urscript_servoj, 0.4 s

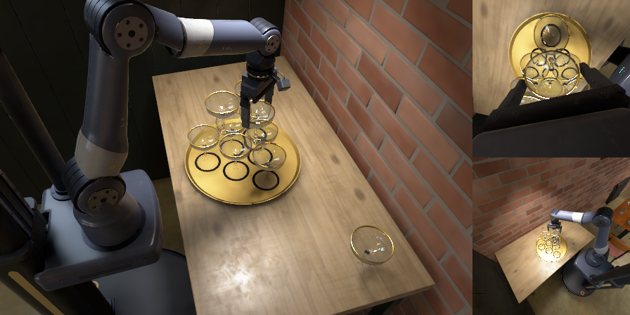R joints -18 29 78 0 74 68, 497 147 252, -1 0 -100, -76 -65 1, 110. Torso joints 515. Base. Camera 235 -555 888, 18 64 -74, 96 -28 -1
servoj([-0.3217, 0.5060, 1.3612, 0.0010, 1.2851, 1.1910])
rq_move(0)
set_torso([0.515])
set_base([0.000, 0.000, 0.0000])

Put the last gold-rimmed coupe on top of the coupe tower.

servoj([-0.2218, 0.4851, 1.2983, 0.0024, 1.3595, 1.0652])
